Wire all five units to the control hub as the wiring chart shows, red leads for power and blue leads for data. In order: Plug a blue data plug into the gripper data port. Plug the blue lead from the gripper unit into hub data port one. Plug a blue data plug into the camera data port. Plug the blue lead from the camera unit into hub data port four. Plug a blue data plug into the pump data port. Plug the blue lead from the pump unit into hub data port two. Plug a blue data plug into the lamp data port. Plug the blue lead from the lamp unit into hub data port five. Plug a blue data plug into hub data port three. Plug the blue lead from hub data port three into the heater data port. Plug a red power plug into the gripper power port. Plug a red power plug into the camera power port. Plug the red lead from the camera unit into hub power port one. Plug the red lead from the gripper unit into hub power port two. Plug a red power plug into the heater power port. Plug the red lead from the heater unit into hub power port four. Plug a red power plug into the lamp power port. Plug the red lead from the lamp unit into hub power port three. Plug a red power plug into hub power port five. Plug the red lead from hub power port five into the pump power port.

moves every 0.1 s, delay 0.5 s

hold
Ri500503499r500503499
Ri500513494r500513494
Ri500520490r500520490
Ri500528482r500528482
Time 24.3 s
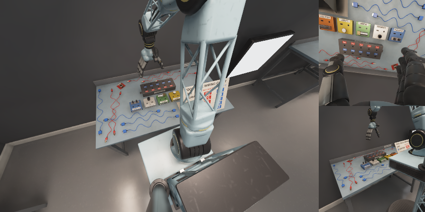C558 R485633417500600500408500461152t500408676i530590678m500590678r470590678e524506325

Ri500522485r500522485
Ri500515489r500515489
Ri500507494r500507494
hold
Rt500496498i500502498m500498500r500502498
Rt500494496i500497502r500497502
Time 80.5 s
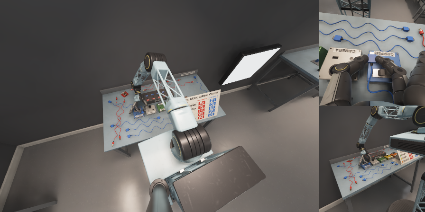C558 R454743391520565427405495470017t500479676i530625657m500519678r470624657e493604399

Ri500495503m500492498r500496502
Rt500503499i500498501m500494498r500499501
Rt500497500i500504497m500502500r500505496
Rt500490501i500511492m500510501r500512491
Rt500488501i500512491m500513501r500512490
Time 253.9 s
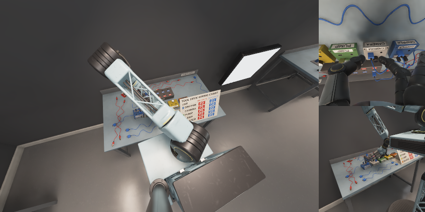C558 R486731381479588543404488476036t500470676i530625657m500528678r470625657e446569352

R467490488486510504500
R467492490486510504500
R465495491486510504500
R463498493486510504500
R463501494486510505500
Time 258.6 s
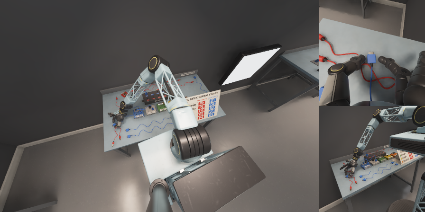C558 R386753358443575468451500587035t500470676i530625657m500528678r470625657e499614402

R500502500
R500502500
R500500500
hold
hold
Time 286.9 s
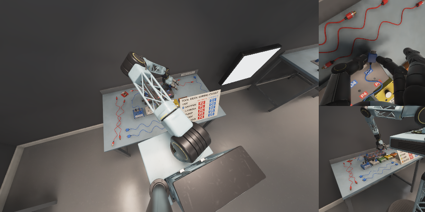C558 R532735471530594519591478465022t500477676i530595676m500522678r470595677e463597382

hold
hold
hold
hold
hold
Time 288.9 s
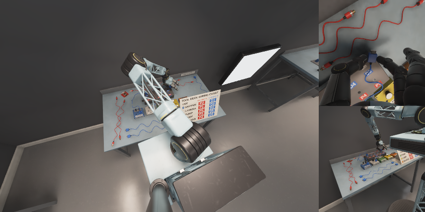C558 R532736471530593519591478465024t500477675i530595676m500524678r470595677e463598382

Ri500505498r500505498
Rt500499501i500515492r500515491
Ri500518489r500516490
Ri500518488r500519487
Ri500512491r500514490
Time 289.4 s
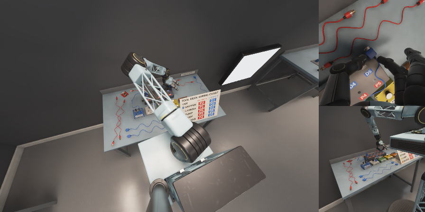C558 R532737471530594519591478465029t500474675i530597674m500526677r470597675e463598382

Ri500508494r500509492
Ri500505496r500504496
Ri500504497r500502498
Rr500503497
Rr500503497
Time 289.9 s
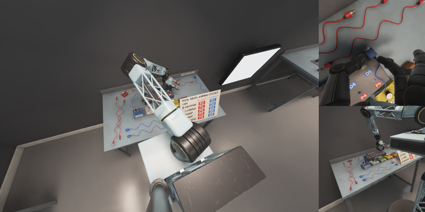C558 R532737471530594519591478465031t500472676i530615664m500526678r470614665e463598382

Rt500498500m500502500r500505496
R500499500502498501500t500497500m500503500
R500498499504495502500r500505496
R501497498506493502500r500504496
R502498498508492502500r500502498
R501499499507494503500
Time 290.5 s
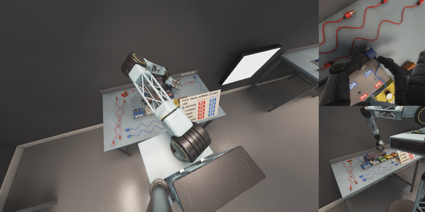C558 R532737471530594519591478465031t500472676i530625657m500526678r470619662e463598382

R501498500504496502500e536473510
R501498500503497501500e528481507
R500500498503497501500
R503504496502498502500
R504502498502498502500
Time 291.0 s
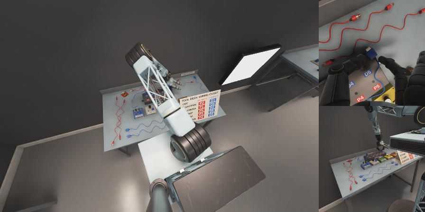C558 R532736470525592531595484473036t500469676i530625657m500529678r470624657e473586385

R500497501503497502500
R499496501503496501500
R501498500503496502500
R500500500504496502500
R501498502505496502500
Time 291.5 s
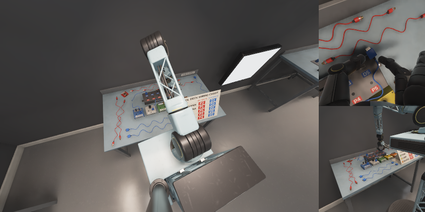C558 R533737470521591537596487477036t500469676i530625657m500529678r470625657e493575390

R501498501505495502500
R501500500506494503500e553503502
R503501500508492504500e557507501
R504502500509490504500
R503502500510489505500
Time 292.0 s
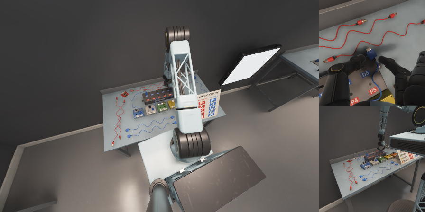C558 R533735470517588544598490483036t500469676i530625657m500529678r470625657e522568394

R503503499511489505500
R504503500511489505500
R504504500511489505500
R504503500511489505500
R504504499511489505500
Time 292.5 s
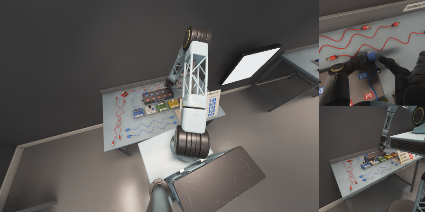C558 R533735471506582557600495496037t500469676i530625657m500529678r470625657e547570395

R503505499511488505500
R502506499511489504500e547534487
R503507498510490504500
R501508498509491504500
R501508498507493503500
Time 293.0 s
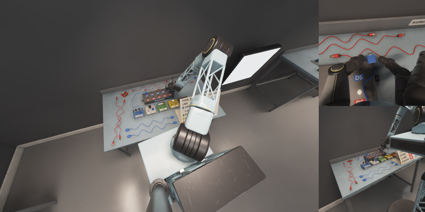C558 R535735472490571570599501513037t500469676i530625657m500529678r470625657e578581391

R501506498504495502500
hold
R500502499
hold
hold
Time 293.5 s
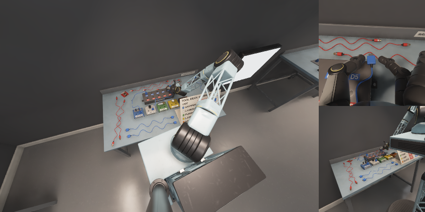C558 R535737472472555579595503532037t500469676i530625657m500529678r470625657e600597385

hold
hold
R500501500
R500502500
R500502500
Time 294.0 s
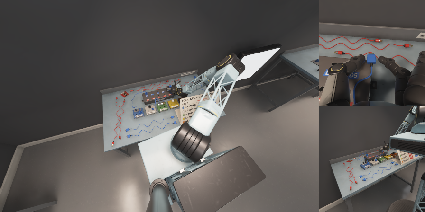C558 R535738472469553579594503535037t500469676i530625657m500529678r470625657e604602383

hold
R500501500
R500502500
R500502500
R500500500
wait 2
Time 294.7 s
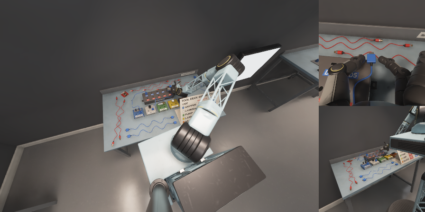C558 R535739472469553579594503535037t500469676i530625657m500529678r470625657e604602383

hold
hold
Rt500500499
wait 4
Rt500502500m500497500
Rt500504500m500495500
hold
Rt500504500m500495500
Rt500504500m500496500
Rm500496500
Rt500504500m500495500
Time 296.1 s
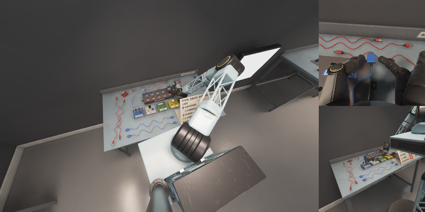C558 R535739472469553579594503535037t500469675i530625657m500529678r470625657e604603383

Rt500499500m500499500
Rt500505499i500498502m500491497r500498502
Rt500511496i500494505m500482492r500493506
Ri500493506m500483493
Rt500510497i500492506m500487496r500492506
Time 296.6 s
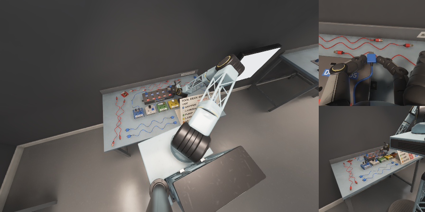C558 R535739472469553579594503535025t500474675i530625657m500522678r470625657e604603383

Ri500492506m500488496r500492506
Ri500492506r500492506
Ri500492505r500492505
Ri500492505m500487495r500492505
Ri500492505r500492505
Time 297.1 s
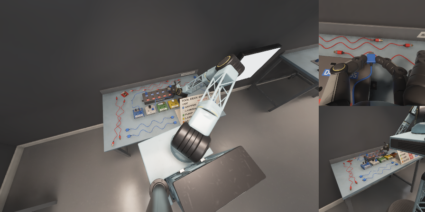C558 R535739472469553579594503535021t500475675i530620661m500519677r470620661e604603383

R500497500499500500500i500492505r500492505
R498492499496500499500i500492505r500492504
R496486499493500497500i500494503r500495502
R494481499489501495500t500510497m500485495r500497501
R492480498487501494500t500512496m500482493r500496501
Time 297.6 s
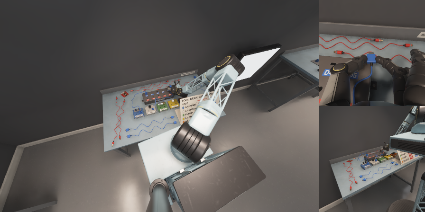C558 R535739472469553579594503535021t500475675i530608669m500520677r470608670e604603383

R490483498485501494500t500514495i500498501m500479491
R488488497484501493500t500516494i500497501m500476490
R487492497483501493500t500518493m500473488
R487494497483501493500t500520492m500470486
R488494498483501493500
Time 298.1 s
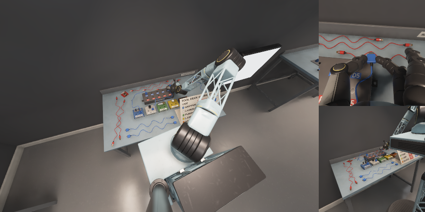C558 R534735471471561573594503534021t500475675i530598675m500520677r470598675e598591385

R488494498484501493500
R487495498485501493500
R488496498485501493500
R488496498485501493500
R487495498484501493500
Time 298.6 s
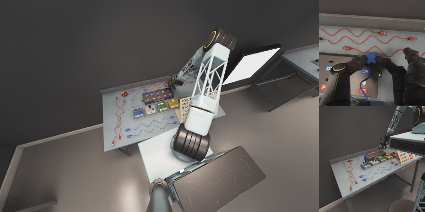C558 R529730469479582554595503532020t500476675i530595676m500519677r470594676e572569389

R486495498484501492500
R487496498484501492500
R487496498484501492500
R488497498483501493500
R489499499483501493500
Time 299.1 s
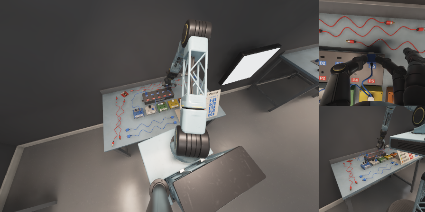C558 R523728467489595530595502530020t500476675i530595676m500519677r470594676e540561391

R490502499484501493500
R491505499484501493500
R492507498484501493500
R493508499484501493500
R492508499484501493500
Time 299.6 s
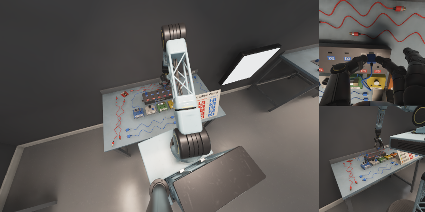C558 R516726465501600501596499528020t500476675i530595676m500519677r470594676e516566392

R493508499485500494500
R494508499486500495500
R496506499489501496500
R497505499492501497500
Rt500517494i500499500m500475489r500500501
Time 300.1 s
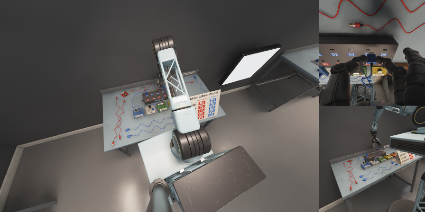C558 R511728464512595473596495527020t500476675i530595676m500519677r470594676e505584397

Rt500515495m500478491r500499501
Rt500509497i500498501m500486495r500497501
Rt500508498m500487496r500498501
Rt500508497i500500501
Ri500501500r500502500
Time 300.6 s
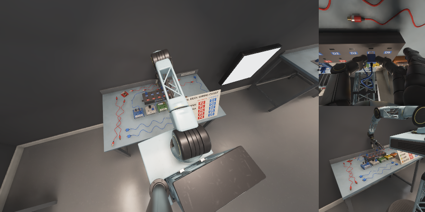C558 R509730463519586452596493527020t500476675i530595676m500519677r470594676e503604401

hold
hold
hold
hold
hold
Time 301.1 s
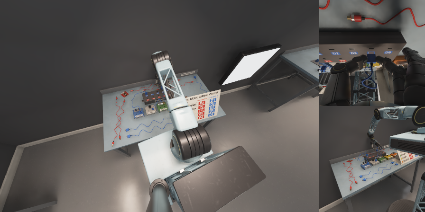C558 R509731463520585451596493527021t500476675i530593677m500520678r470593677e503606402

R500502500499500499500
R500504500
R500505501499499499500
R501505501
R500506500499500500500
R500505500
R500503500
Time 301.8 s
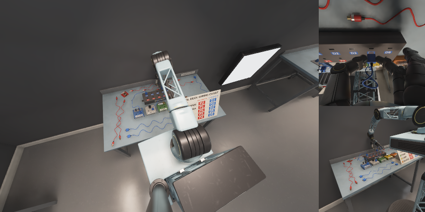C558 R509731463520585451596493527021t500476675i530594677m500520678r470594677e503606402

R500502499
hold
R500502500
hold
R500502500
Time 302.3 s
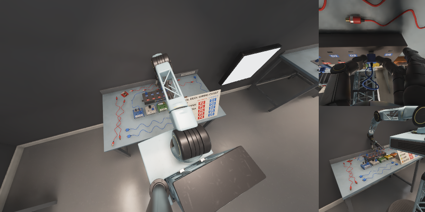C558 R509734463521584450596493527021t500476675i530594677m500520678r470594677e503611402

hold
R500502499
R500502500
R500502500
R500503500t500510497i500501499m500483494r500500499
